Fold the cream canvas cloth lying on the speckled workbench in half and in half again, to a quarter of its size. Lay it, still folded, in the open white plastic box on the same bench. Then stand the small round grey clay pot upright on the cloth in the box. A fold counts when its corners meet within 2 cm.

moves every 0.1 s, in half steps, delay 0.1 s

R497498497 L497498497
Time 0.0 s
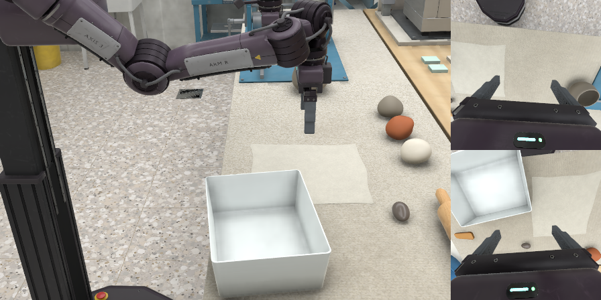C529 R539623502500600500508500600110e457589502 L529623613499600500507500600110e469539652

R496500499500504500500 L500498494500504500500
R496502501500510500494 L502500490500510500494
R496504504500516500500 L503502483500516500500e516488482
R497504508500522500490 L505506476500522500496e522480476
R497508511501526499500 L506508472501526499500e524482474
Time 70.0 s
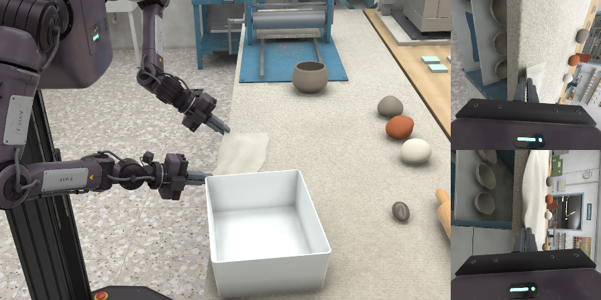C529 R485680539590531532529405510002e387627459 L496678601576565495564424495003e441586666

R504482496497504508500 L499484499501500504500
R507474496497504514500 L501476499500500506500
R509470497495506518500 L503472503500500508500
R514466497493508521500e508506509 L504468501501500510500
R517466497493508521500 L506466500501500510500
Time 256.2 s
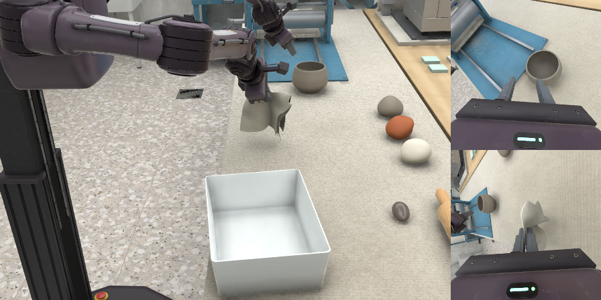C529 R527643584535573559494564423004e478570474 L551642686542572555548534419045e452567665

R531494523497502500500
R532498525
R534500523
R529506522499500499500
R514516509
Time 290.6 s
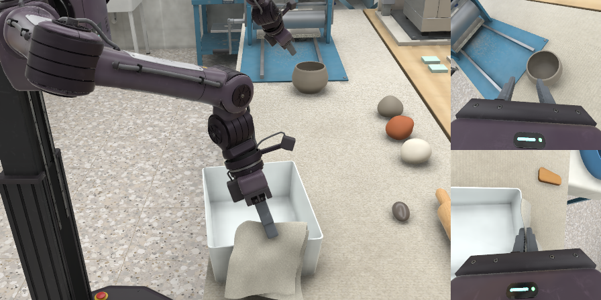C529 R516654444531589468505465406003e441557423 L551642686542572556548534419045e456558663

R488510514486502500500
R493508510492500500500
R494506506
hold
hold
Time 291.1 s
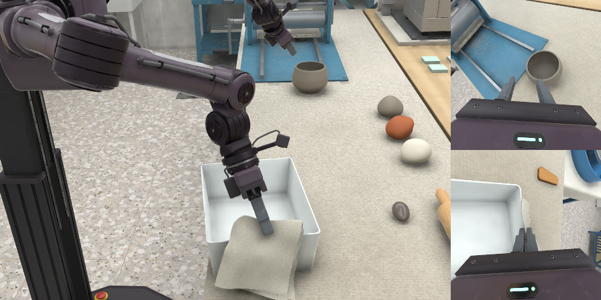C529 R514655447531586459505455411003e449558428 L551642686542572556548534419045e456558663

hold
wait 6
R497498497499502499500
R497490494493502498500
R497480491487500498500
R499472493482500498500e529486524
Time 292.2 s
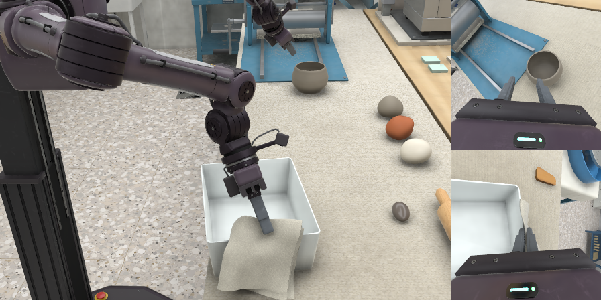C529 R514654447531584456504452412003e450557428 L551642686542572556548534419045e456558663

R496470496477500500500 Le506506497
R496470499476500498500
R494476503477500500500e546488547
R497480508477502500500e556466566
R498484513480502500500e557460579
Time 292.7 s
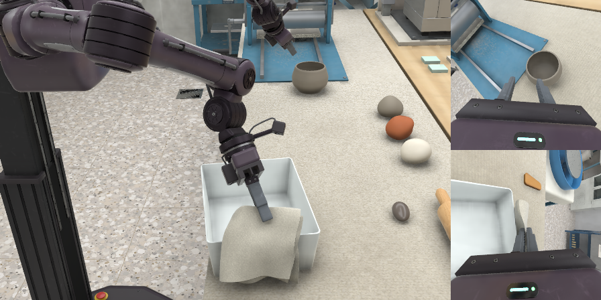C529 R514647447532573440504436424003e458554436 L552642686542572556548534419045e455559664

R497488517483500500500e551462581
R495494524486500500500e544474577
R495498530490500498500e537484576
R494502528e527494560
R494502528497500500500
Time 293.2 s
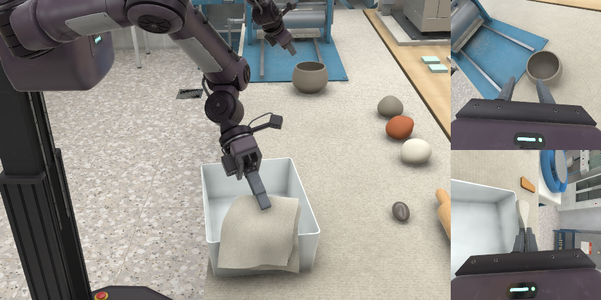C529 R514645454533564431504426433003e471545456 L551642686542572556548534419045e455559664

R493504527e516502540
R491510525
R495510524e512506533
R495510521
R494508514e508504526
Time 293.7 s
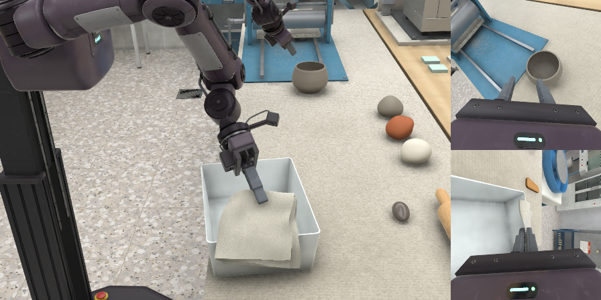C529 R513647461533564430504426433003e475545466 L552642686542572556548534419045e455558663

R494506506
R496502501e503498514
hold
hold
hold
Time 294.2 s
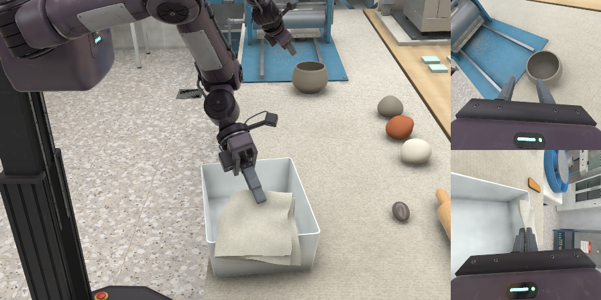C529 R512648463533564430504426433003e476545470 L552642686542572556548534419045e455559664

hold
hold
R499500496
hold
hold
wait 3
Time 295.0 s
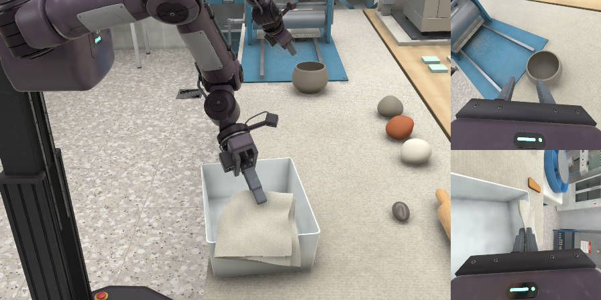C529 R512648462533564430504426433003e476545470 L552642686542572556548534419045e455559664

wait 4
R497504503
R498512507501500499500
R498520510503500500500
R500524511506500500500
R500526514506500500500
R498528516508500500500
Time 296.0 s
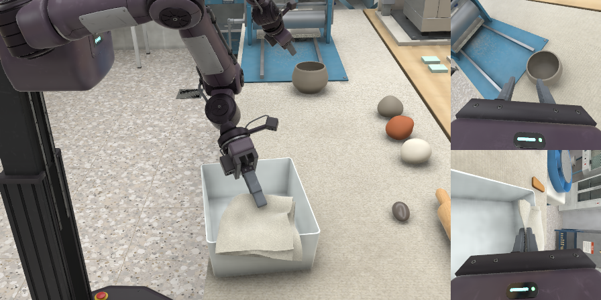C529 R513652465533566432504427432003e477548471 L552642686542572556548534419045e455559664

R498528518508500500500
R498528518508500500500
R498530518511500500500
R501532518514500500500
R500532520517500500500
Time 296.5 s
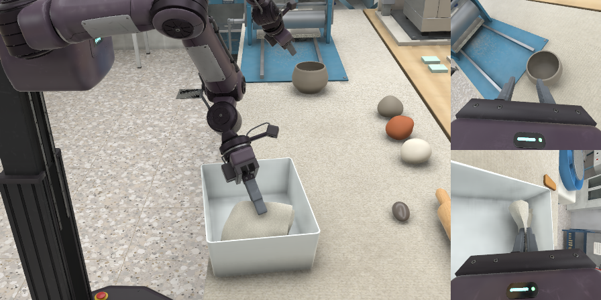C529 R513661470532571437504433426003e478552472 L552642686542572556548534419045e455559664

R498530521517500500500
R498528524518500502500e496516479
R497524528520500500500e493524467
R497522531520500500500e489528460
R497522531521498502500e488530462 Le509502494
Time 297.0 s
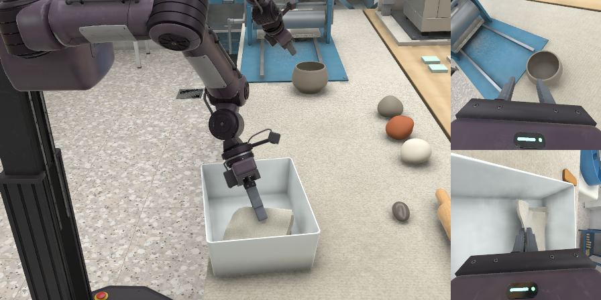C529 R513669477531581450504446416003e477557466 L552642686542572556548534419045e455558663

R497518531523500500500e486528463
R494514534523500500500e484528463 Le506510497
R495510535521500502500
R494512534520500500500
R494512531518500502500
